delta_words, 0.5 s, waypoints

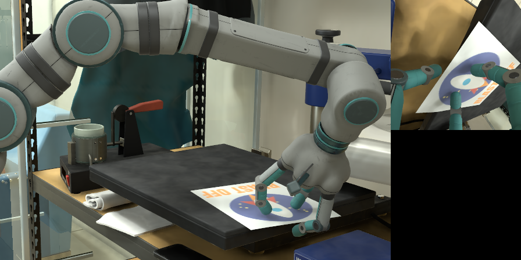R 178 396 1108, -27 85 46, -43 -53 73, 58, tips 0 -38 179, 34 20 179, -33 19 179. Camera 408, 0 22 98, 100 -2 0

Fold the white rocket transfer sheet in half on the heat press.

R up 9 near 1 cw 4 close 41t500520500i480488500m516492499
